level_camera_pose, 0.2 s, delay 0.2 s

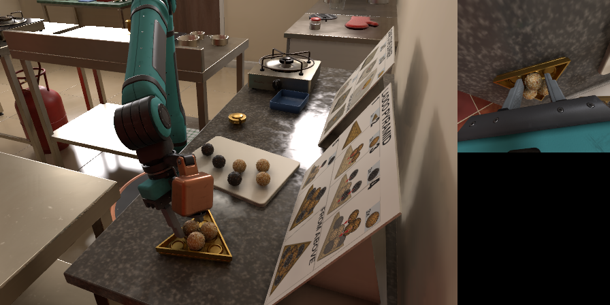R -91 493 521, 31 93 -19, 65 -6 76, 44. Camera 528, -1 53 85, 100 2 0
R477623380531593481565494576044

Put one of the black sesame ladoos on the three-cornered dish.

R475616382
